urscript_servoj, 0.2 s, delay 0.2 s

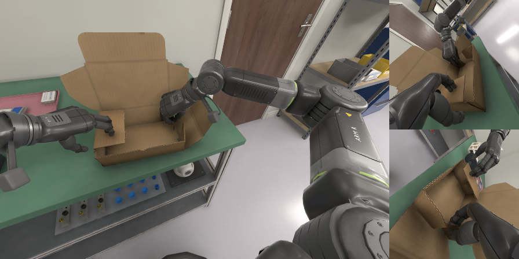R joints 97 63 -85 110 88 -54 -37, 530 -227 52, 38 -17 -91, 24 97 -8, 0, tips 16 40 124, 24 54 125, 7 52 125, -10 43 56, -22 42 50. L joints 82 38 -64 110 79 -55 -13, 508 12 92, 28 -20 -94, -20 94 -26, 57, tips 15 -11 124, 23 -85 125, 7 -82 125, -10 -40 66, -21 -39 60. Torso joints 180. Base. Head -32 38. Camera 149 -46 443, 56 -41 -72, -52 -85 9
servoj([1.6985, 1.0972, -1.4769, 1.9240, 1.5429, -0.9509, -0.6537]) # right
rq_move(255) # right
set_thumb([0.016, 0.040, 0.124]) # right
set_index([0.024, 0.054, 0.125]) # right
set_middle([0.007, 0.052, 0.125]) # right
set_ring([-0.010, 0.043, 0.056]) # right
set_little([-0.022, 0.042, 0.050]) # right
servoj([1.4342, 0.6713, -1.1217, 1.9263, 1.3742, -0.9525, -0.2211]) # left
rq_move(103) # left
set_thumb([0.015, -0.011, 0.124]) # left
set_index([0.023, -0.085, 0.125]) # left
set_middle([0.007, -0.082, 0.125]) # left
set_ring([-0.010, -0.040, 0.066]) # left
set_little([-0.021, -0.039, 0.060]) # left
set_torso([0.180])
set_base([0.000, 0.000, 0.0000])
set_head([-0.5520, 0.6632])

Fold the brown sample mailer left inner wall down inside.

servoj([1.6951, 1.0930, -1.4801, 1.9176, 1.5453, -0.9518, -0.6590]) # right
set_thumb([0.017, 0.057, 0.118]) # right
set_index([0.022, 0.044, 0.121]) # right
set_middle([0.006, 0.048, 0.124]) # right
set_ring([-0.011, 0.043, 0.056]) # right
servoj([1.4483, 0.6527, -1.1532, 2.0878, 1.0208, -1.1187, 0.3274]) # left
rq_move(52) # left
set_thumb([0.015, -0.001, 0.125]) # left
set_index([0.024, -0.097, 0.125]) # left
set_middle([0.007, -0.092, 0.125]) # left
set_little([-0.021, -0.039, 0.059]) # left
set_base([0.000, 0.000, 0.0001])
